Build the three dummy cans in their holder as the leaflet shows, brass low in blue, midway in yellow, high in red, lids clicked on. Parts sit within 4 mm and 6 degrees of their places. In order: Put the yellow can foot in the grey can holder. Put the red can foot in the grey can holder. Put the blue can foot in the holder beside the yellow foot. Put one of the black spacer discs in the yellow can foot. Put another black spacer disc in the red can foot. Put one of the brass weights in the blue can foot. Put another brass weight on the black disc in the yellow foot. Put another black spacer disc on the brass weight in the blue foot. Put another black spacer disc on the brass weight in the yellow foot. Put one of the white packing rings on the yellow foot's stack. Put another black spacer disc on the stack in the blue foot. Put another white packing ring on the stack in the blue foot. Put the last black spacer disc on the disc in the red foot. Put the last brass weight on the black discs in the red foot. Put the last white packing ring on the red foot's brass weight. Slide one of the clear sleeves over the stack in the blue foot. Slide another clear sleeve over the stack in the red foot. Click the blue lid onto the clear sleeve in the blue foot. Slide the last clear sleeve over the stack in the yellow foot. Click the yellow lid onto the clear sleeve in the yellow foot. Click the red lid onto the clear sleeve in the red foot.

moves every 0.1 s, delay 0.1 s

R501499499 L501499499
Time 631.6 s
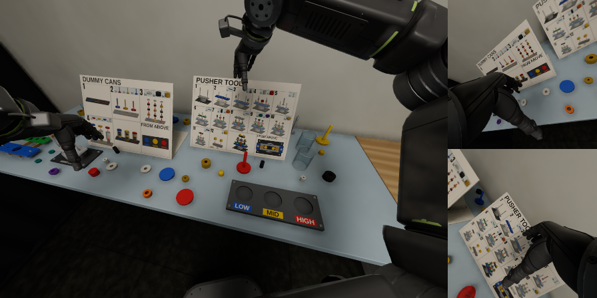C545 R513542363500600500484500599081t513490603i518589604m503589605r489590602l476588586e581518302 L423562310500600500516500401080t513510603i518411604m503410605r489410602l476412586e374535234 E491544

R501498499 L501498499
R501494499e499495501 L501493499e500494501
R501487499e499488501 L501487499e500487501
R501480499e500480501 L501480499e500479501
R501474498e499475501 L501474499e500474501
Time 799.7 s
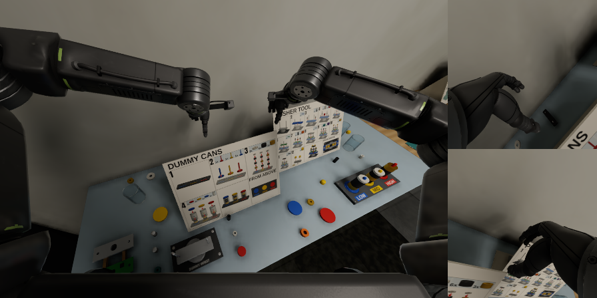C551 R547586359501600500496500600052t513507605i520572606m505571606r492534555l482533550e612550286 L484586345500600500517500401071t513503605i520419606m506419605r492466555l482467550e425519299 E500550

B475560557
B476557554
B478553551
B481549547
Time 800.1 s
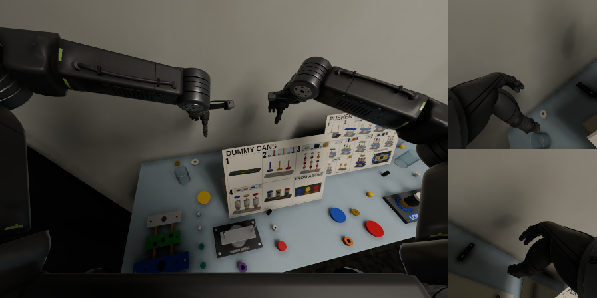C551 R547586359501600500496500600052t513507605i520572606m505571606r492534555l482533550e612550287 L484586345500600500517500401071t513503605i520419606m506419605r492466555l482467550e425519299 E500550

B483544542
B485539537
B487533532
B489527526
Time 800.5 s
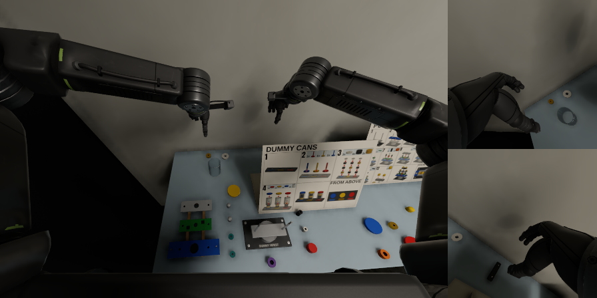C550 R547586359501600500496500600052t513507605i520572606m505571606r492534555l482533550e610550288 L484586346500600500517500401071t513503605i520419606m506419605r492466555l482467550e423519298 E500550

B492521520
B495514513
B497507507
hold
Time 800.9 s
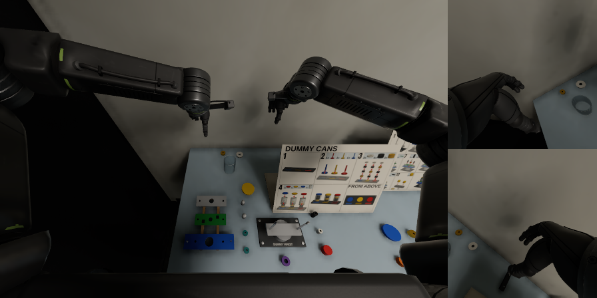C550 R547586359501600500496500600052t513507605i520572606m505571606r492534555l482533550e608550289 L484586346500600500517500401071t513503605i520419606m506419605r492466555l482467550e421520298 E500550

hold
hold
hold
hold
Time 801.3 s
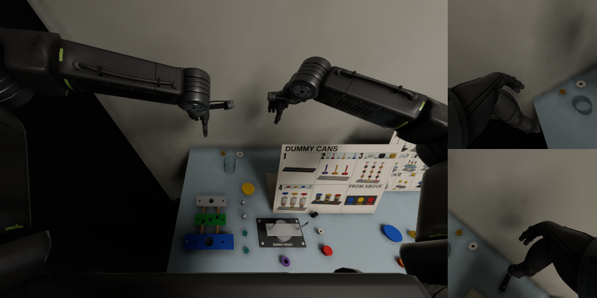C550 R546586359500600500496500600052t513507605i520572606m505571606r492534555l482533550e606550288 L484586346499600500517500401071t513503605i520419606m506419605r492466555l482467550e419519296 E500550

hold
hold
hold
hold
